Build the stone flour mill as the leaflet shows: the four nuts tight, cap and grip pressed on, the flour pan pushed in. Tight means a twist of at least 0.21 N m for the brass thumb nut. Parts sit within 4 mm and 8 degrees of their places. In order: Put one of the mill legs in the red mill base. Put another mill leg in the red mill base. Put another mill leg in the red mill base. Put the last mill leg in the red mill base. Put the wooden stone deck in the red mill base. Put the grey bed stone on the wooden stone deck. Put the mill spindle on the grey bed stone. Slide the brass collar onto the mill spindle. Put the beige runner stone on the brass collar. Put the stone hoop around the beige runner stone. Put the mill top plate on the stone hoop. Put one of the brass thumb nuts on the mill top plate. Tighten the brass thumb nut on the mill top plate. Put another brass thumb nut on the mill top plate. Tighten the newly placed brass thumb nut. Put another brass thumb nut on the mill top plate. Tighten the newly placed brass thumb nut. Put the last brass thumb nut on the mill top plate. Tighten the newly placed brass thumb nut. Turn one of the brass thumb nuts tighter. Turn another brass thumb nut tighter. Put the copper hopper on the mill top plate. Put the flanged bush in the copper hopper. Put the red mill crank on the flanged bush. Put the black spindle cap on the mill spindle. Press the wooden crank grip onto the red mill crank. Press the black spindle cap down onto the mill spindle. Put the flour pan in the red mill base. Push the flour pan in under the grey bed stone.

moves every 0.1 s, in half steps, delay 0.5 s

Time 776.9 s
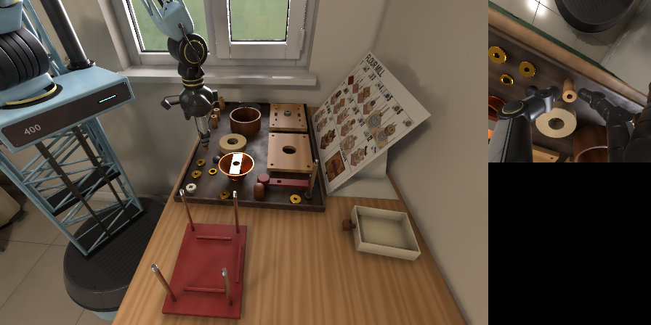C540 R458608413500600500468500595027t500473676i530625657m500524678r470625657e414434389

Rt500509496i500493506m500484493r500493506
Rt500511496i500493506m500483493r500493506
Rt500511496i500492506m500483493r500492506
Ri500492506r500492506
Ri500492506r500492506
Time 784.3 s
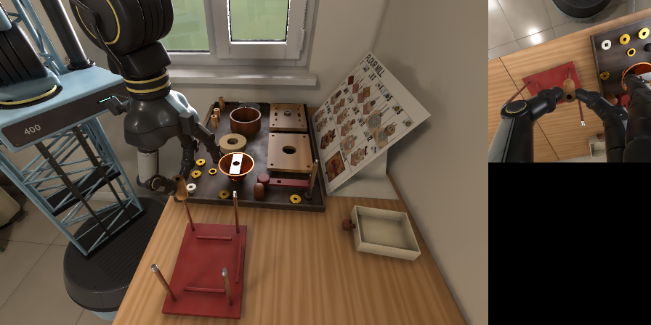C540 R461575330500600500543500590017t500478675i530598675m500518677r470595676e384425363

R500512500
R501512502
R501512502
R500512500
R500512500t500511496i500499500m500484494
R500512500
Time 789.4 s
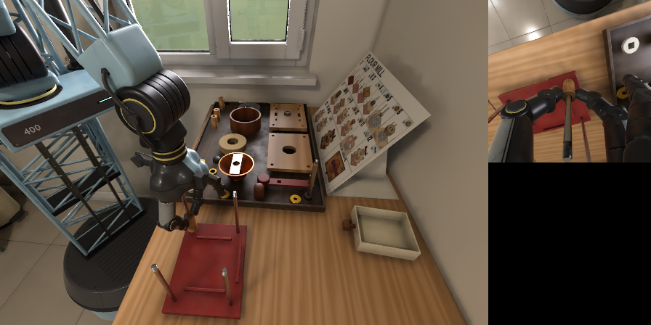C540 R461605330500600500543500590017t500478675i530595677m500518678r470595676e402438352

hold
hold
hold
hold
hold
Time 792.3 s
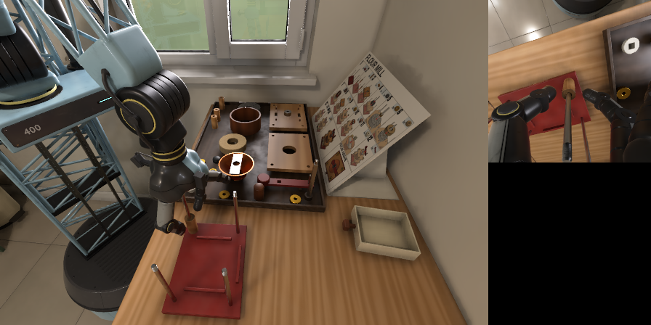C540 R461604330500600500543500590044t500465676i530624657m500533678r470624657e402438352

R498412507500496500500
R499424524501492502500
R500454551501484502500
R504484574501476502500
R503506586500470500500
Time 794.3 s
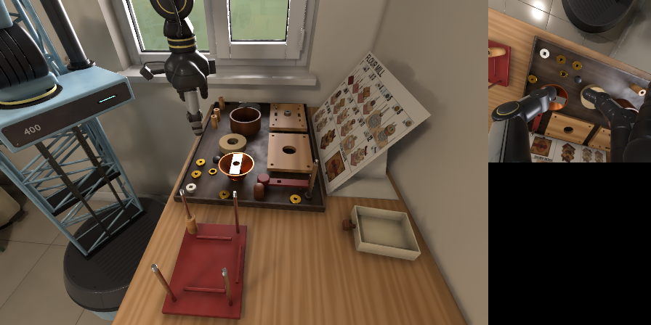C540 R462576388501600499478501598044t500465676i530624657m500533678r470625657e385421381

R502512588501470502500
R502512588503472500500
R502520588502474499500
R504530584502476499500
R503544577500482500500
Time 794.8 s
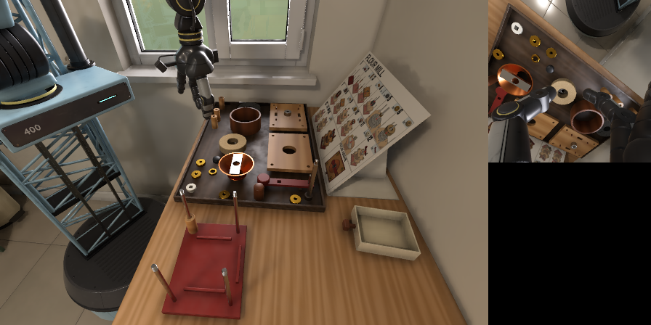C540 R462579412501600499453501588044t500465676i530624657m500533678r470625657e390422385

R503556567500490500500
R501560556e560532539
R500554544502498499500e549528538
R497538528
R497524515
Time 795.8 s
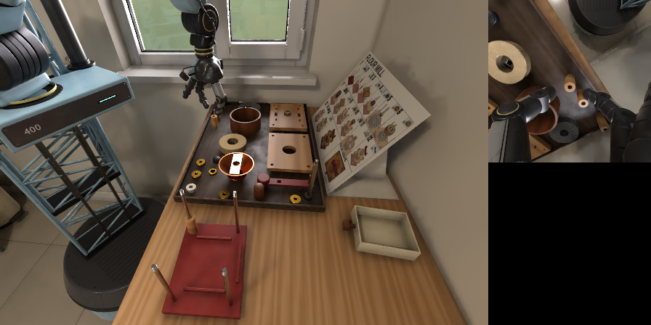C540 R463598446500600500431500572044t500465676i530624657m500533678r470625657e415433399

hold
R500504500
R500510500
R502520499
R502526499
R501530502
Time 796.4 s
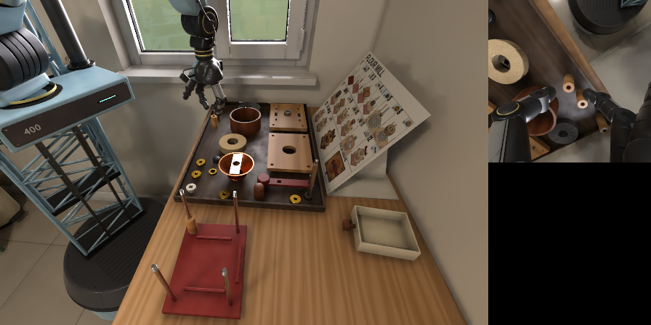C540 R463599446501600500431501572044t500465676i530624657m500533678r470625657e416434400

R501528502
R500522500
R500514500
hold
hold
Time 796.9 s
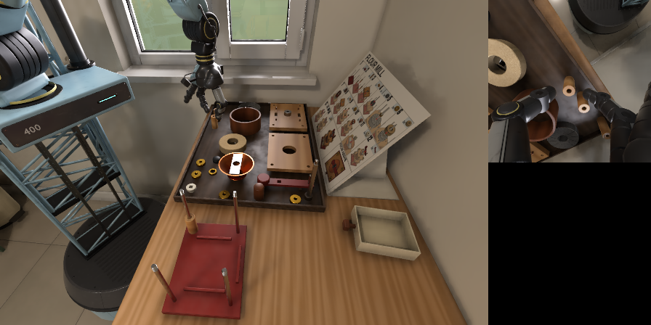C540 R463603446500600500431500572044t500465676i530624657m500533678r470625657e418436401

hold
hold
Rt500502500m500499500
R500500497t500505500m500496500
hold
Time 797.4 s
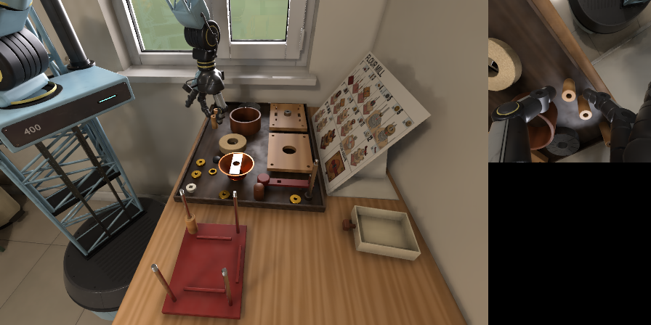C540 R463607447501600500431500572044t500465676i530624657m500533678r470625657e422439403

Rt500505500m500496500
Rt500505500m500496500
Rt500505500m500496500
Rt500505500m500496500
Rt500505500m500496500
Rt500505500m500496500
Rt500505500m500496500
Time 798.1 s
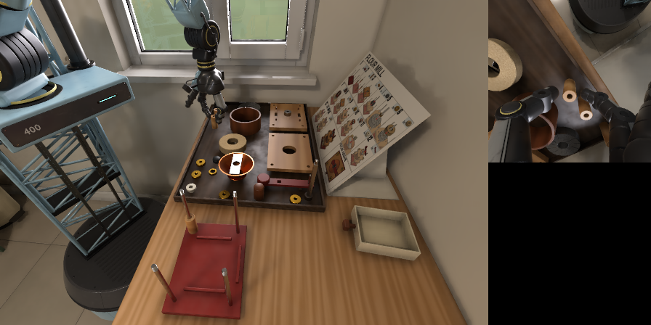C540 R463607446501600500431501572035t500470676i530624657m500529678r470625657e422439403

Rt500505500m500496500
Rt500500501m500499500
Rt500503499i500499501m500494498r500499501
Rt500506497i500496504m500489496r500495504
Rt500510496i500492506m500485494r500492507
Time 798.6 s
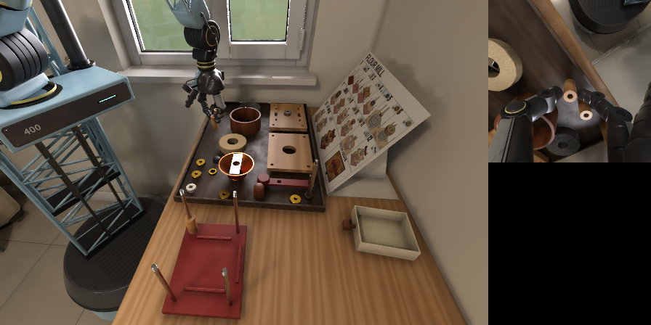C540 R463607446501600500431501572023t500477676i530624657m500523678r470625657e422439403

Ri500492507m500485495r500492506
Rt500510497i500492506m500484495r500492506
Ri500492506r500492506
Rt500511496i500492506r500492505
Ri500497502m500484494r500492505
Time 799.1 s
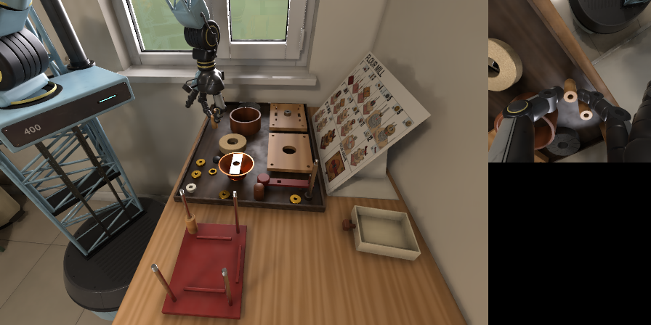C540 R463607446501600500431501572019t500479676i530622659m500521677r470622659e422439403

Rr500492505
Rr500492505
Ri500499500r500492505
Ri500498501r500494503
Ri500497502r500497501
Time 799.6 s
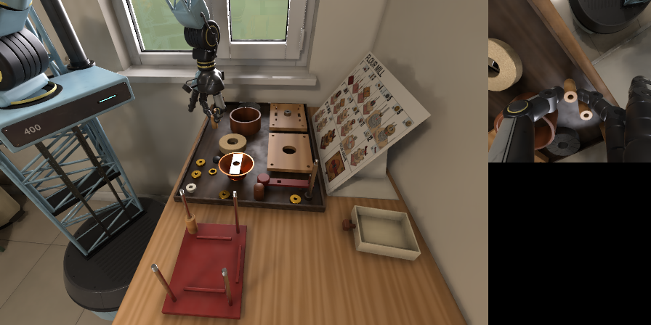C540 R463607446501600500431501572017t500480676i530607671m500520678r470610669e422439403

Ri500495503
Ri500496502r500498501
Ri500498501r500496501
Ri500498501
hold
hold
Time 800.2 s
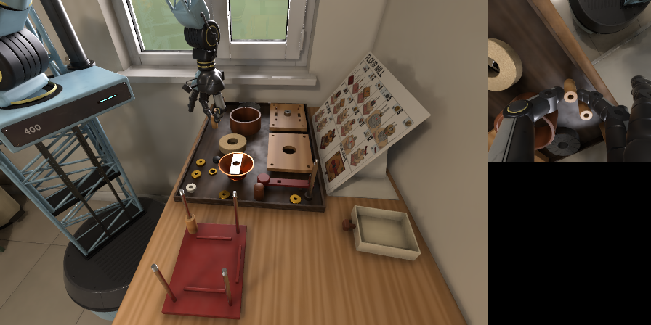C540 R463607446501600500431501572017t500480675i530606671m500520678r470598675e422439403

R498490501
R498478501
R497458500
R497444500
R502428496500502500500
R503422487501506502500
R508430468501516502500
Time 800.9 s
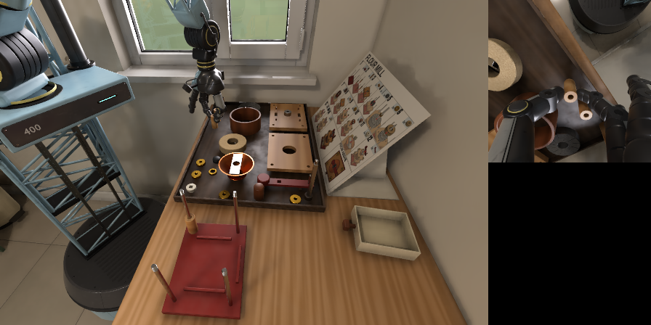C540 R463607446501600500431500572017t500480675i530601674m500520678r470594676e422438403

R511444450501524502500
R515464439500528500500
R515476436498528501500
R511484434498528501500
R511484434500530500500
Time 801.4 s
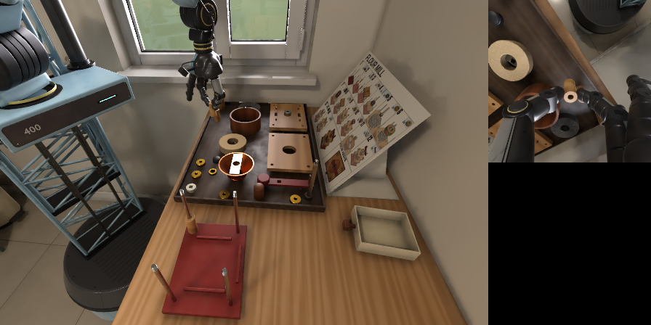C540 R463591445501600500432501573017t500480675i530601674m500520678r470594676e410431398

R511484434500530500500
R512486436500528500500
R515488436498528501500
R515486433498530501500
R517484435500530500500
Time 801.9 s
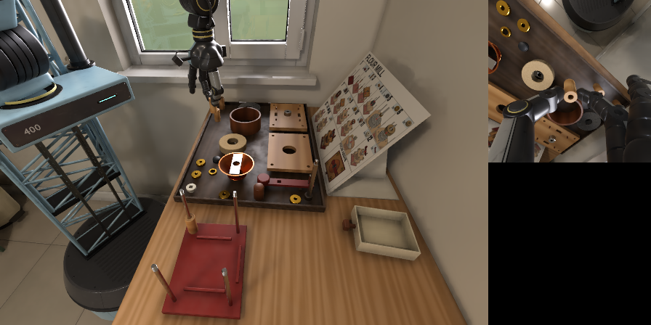C540 R466582431501600500451500587017t500480675i530601674m500520678r470594676e401426392

R517484435500530500500
R515486436500528500500
R514490437497528500500
R512490436497530500500
R512490436500530500500
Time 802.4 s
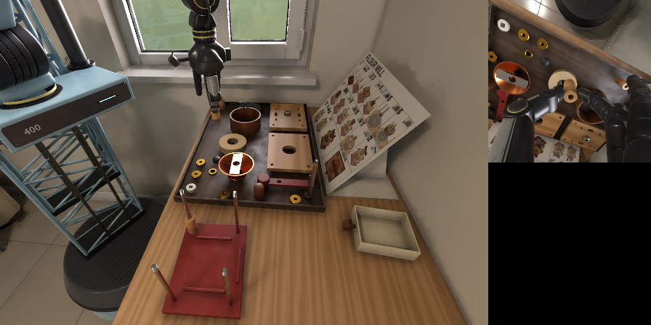C540 R470578414500600500475500597017t500480675i530601674m500520678r470594676e396424388

R514490435500528500500
R515490436500528500500
R515486439500528500500
R514484437500530500500
R514484435500530500500
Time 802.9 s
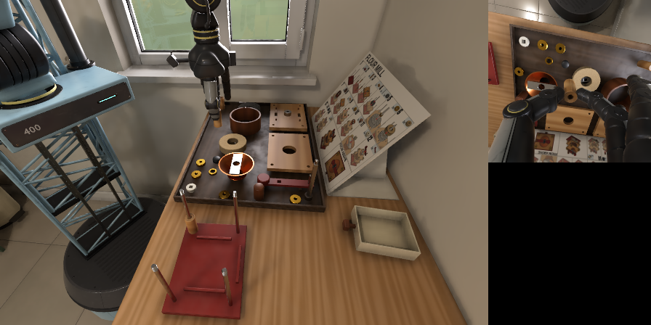C540 R473575398500600499501501600017t500480675i530601674m500520678r470594676e393423384

R517484432499530498500
R517484435497528500500
R515484436498528501500
R516486438500528500500
R517486435500530500500
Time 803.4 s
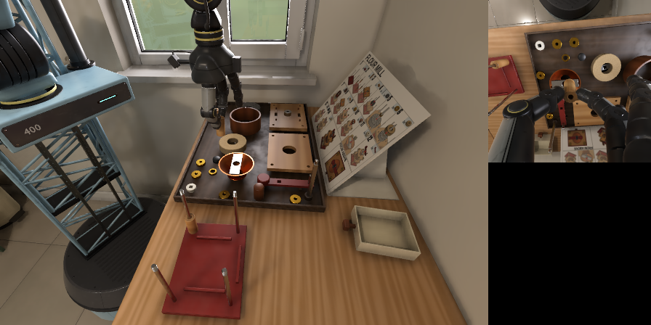C540 R477572381500600500527500596017t500480675i530601674m500520678r470594676e392424380

R512484436500528500500
R511484434500528500500
R508486431499530498500
R510488430499528498500
R514492422500524500500
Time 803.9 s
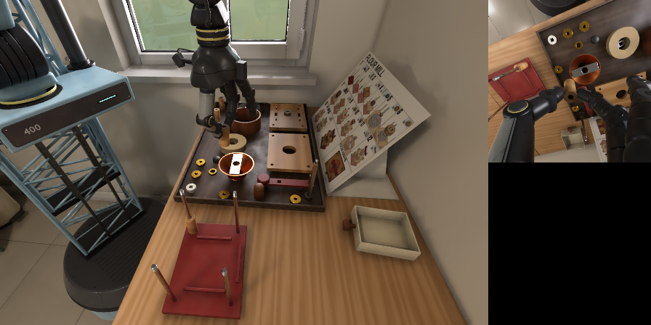C540 R481568366500600500549500587017t500480675i530601674m500520678r470594676e393425376

R517502416500518500500
R517514419498512501500
R512518436
R507514455
R503508472
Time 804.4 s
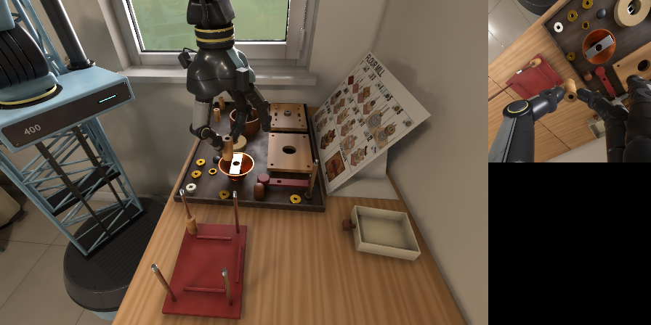C540 R484564347501600500572500570017t500480675i530601674m500520678r470594676e394426372

R500504487
hold
hold
hold
R498502501503500497500
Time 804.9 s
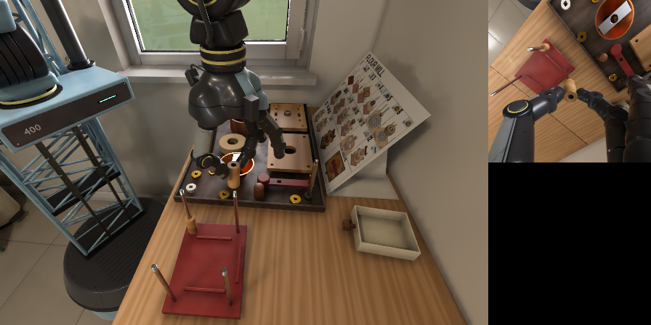C540 R488567330500600500578500563017t500480675i530601674m500520678r470594676e399432364

R497506500503500495500
R497508497503500495500
R497506497503500495500
hold
R500500500502500499500
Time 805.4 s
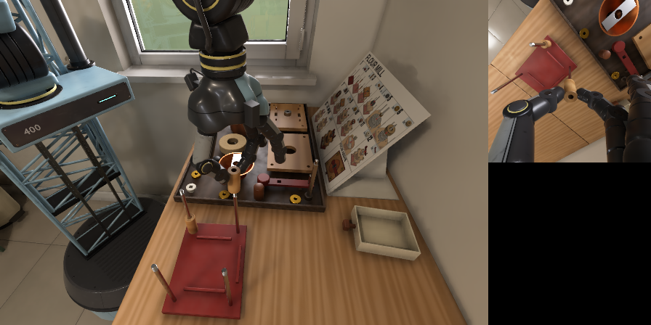C540 R488567328500600500578500563017t500480675i530601674m500520678r470594676e400432363

hold
R500500500
hold
hold
R500500500
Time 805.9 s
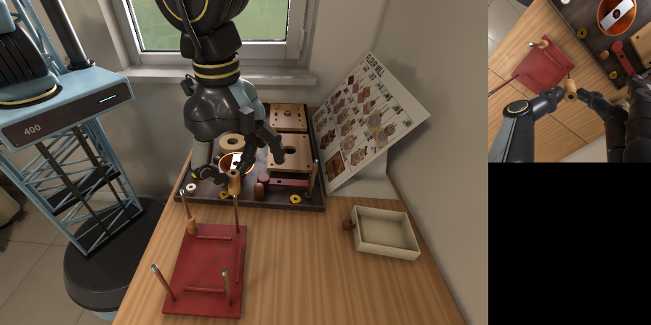C540 R487569328504600502578496563017t500480675i530601674m500520678r470594676e398432361

R500502500
hold
R500504500
R500506500
R499506498
R500506500
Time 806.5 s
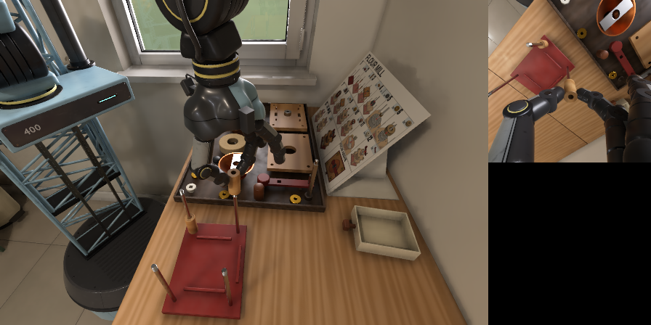C540 R487569328504600503578495563017t500480675i530601674m500520678r470594676e398432361

R500506500
R500508500
R500508500
R500508500
R501508502
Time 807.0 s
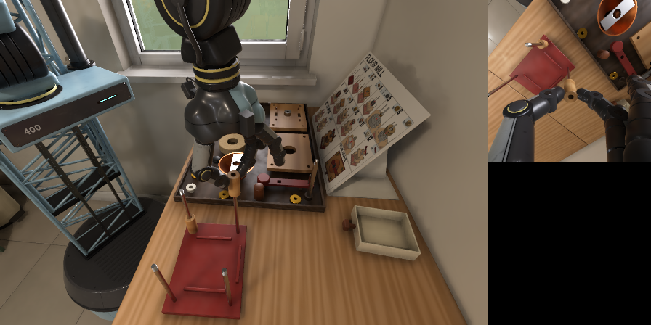C540 R487570328504600503578496563017t500480675i530601674m500520678r470594676e399432361

R500512500
R498512501
R498512501
R500512500
R499512498
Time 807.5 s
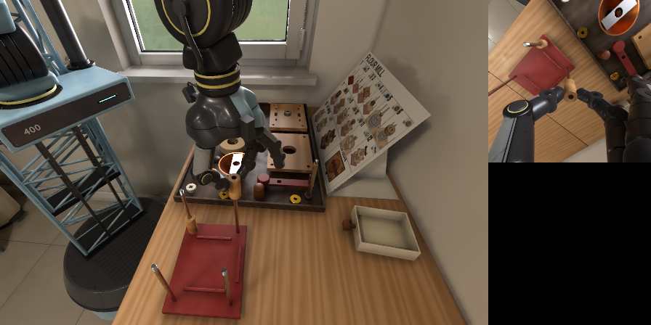C540 R488572328504600503578495563017t500480675i530601674m500520678r470594676e399433360

R499512498
R497510500
R498510501
R500512500
R499512498
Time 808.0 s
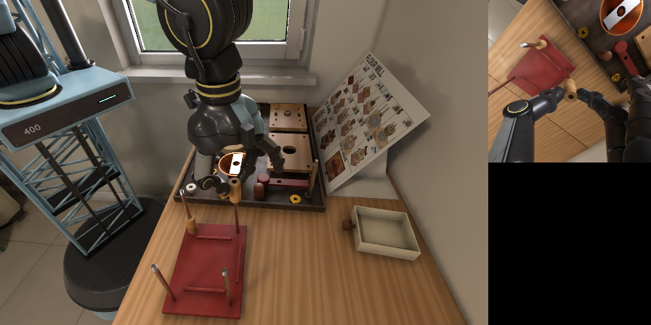C540 R488575328504600503578496563017t500480675i530601674m500520678r470594676e401434359

R499512498
R500512500
R500512500
R498512501
R498510501
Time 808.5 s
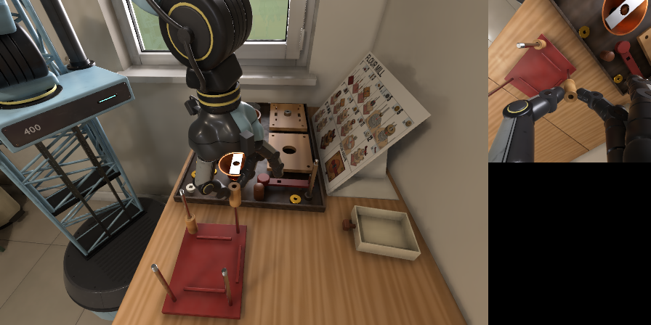C540 R487578328504600503578496563017t500480675i530601674m500520678r470594676e402435358

R500510500
R500512500
R500512500
R500510500e508504504
R500510500
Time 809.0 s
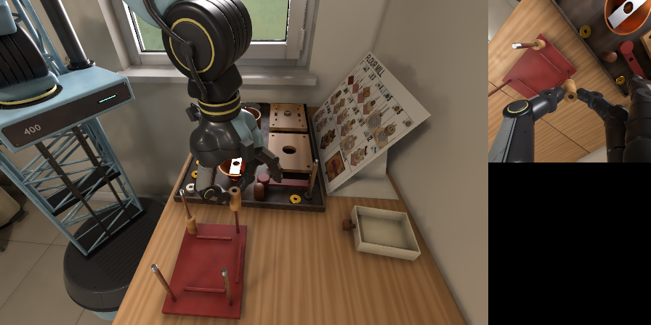C540 R487581328504600503578495563017t500480675i530601674m500520678r470594676e403436357

R500512500
R500512500
R500512500
R501512502
R500512500
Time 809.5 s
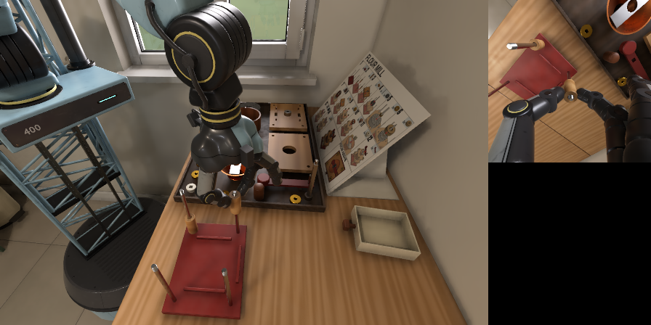C540 R487584328504600503578495563017t500480675i530601674m500520678r470594676e405438357

R500512500
R500512500
R498512501
R498512501
R498512501
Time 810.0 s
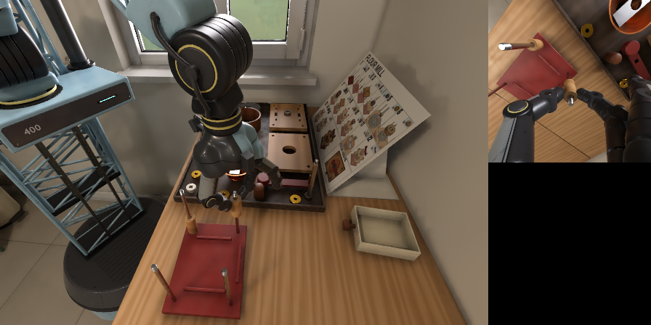C540 R487587328504600503578496563017t500480675i530601674m500520678r470594676e406439357

R500512500
R500514500
R500514500
R500512500
R500510500t500510496i500499500m500483493
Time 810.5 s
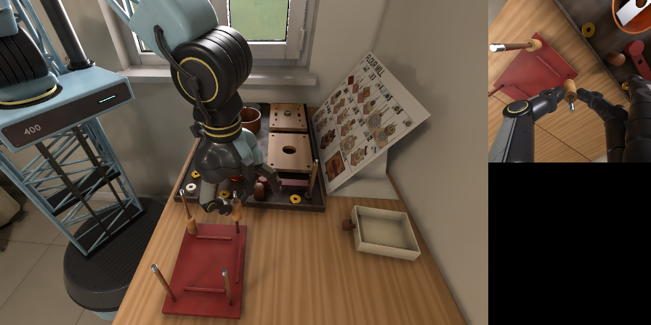C540 R487591328504600503578495563017t500480675i530601674m500520678r470594676e408440356

R500510500
R500512500i500498501
R499512498i500497501
R499512498
R499512498
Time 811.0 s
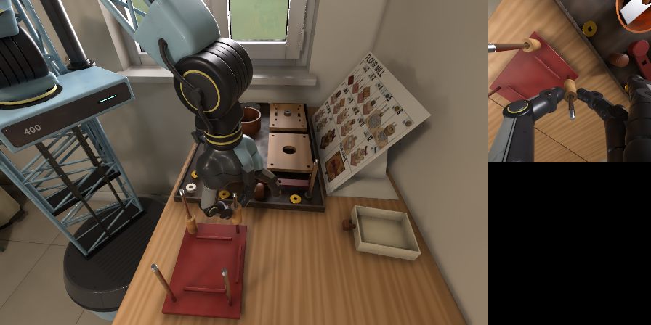C540 R487594328504600503578495563017t500480675i530601674m500520678r470594676e409442355

R500512500i500497501
R500512500
R500512500
R500512500
R500510500
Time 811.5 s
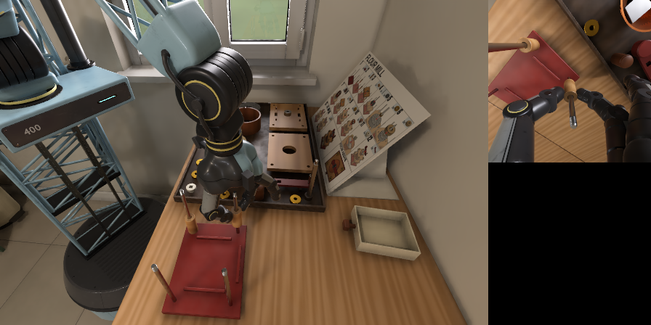C540 R487597328504600503578495563017t500480675i530597675m500520677r470594676e411443354

R500510500
R500512500
R500514500
R500512500
R500512500
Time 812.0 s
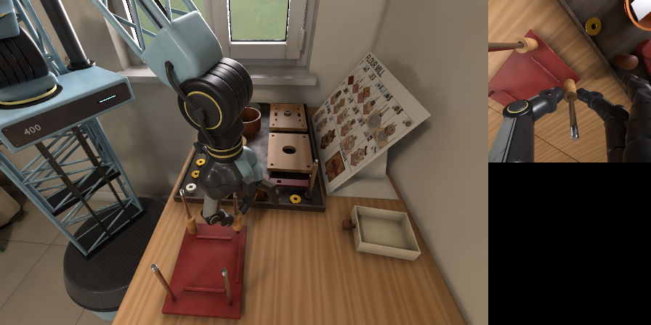C540 R487600328504600503578496563017t500480675i530594676m500520677r470594676e412445353

R500512500
R500512500
R500510500
hold
hold
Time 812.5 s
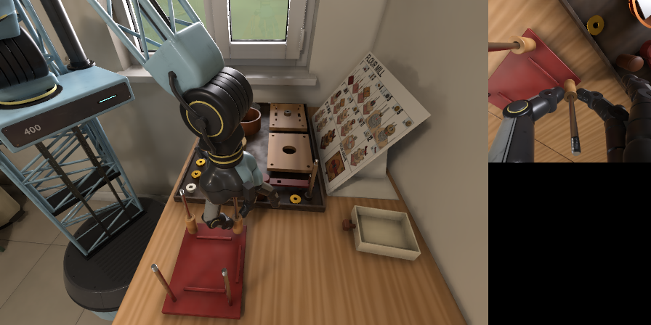C540 R487603328504600503578496563017t500480675i530594676m500520677r470594676e414447352

hold
Rt500506498m500490497
Rt500501500m500498500
Rt500499500m500501500
hold
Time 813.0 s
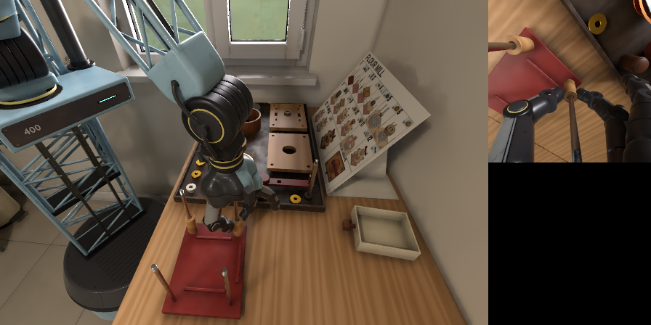C540 R487606328504600503578496563017t500480675i530594676m500520677r470594676e415448351

Rt500499499m500500499
Rt500499500m500501500
Rt500495500i500502499m500504500r500502499
Rt500490500i500514493m500509500r500514493
Rt500488500i500520489m500511500r500517491
Ri500520488m500507500r500521488
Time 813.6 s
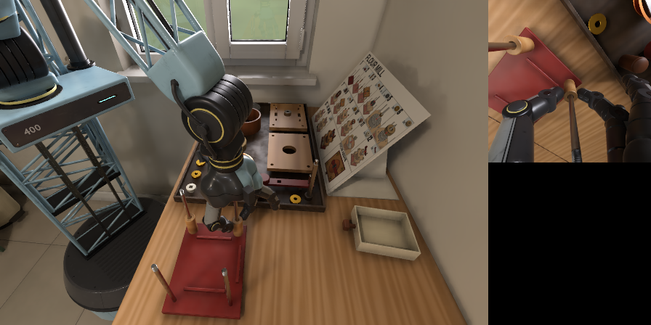C540 R487606328504600503578495563021t500478676i530594676m500522678r470594676e415448351

Ri500516489r500515490
Ri500511491r500512491
Ri500507494r500508493
Ri500503497r500506495
Ri500505496
hold
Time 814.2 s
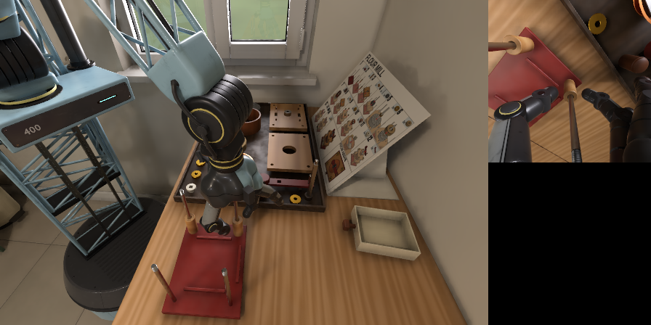C540 R487606328504600503578495563042t500467676i530612667m500532678r470610668e415448351

hold
R500490500
R499478498
R499458498
R500442500
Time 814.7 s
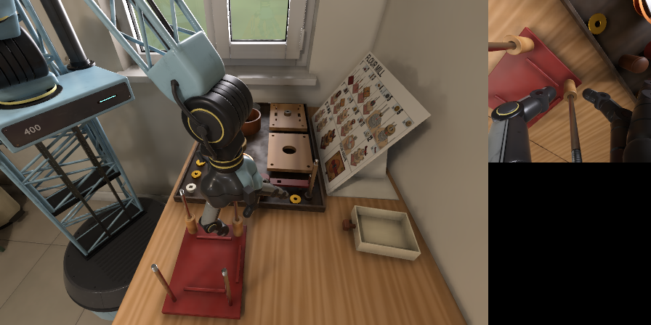C540 R487606328504600503578495563044t500465676i530621661m500532678r470624657e415448351

R503428500
R503418500
R500410500
R498408501
R498412510501496502500
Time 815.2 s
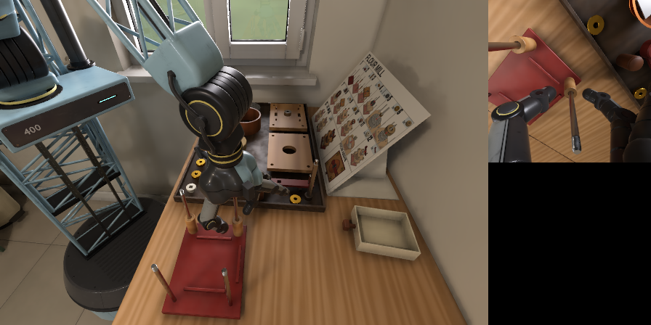C540 R487601328504600503578495563044t500465676i530625657m500532678r470625657e413446352

R496424521501492502500
R493452542500484500500
R488480561500476500500
R484500569498470501500
R483506568498470501500
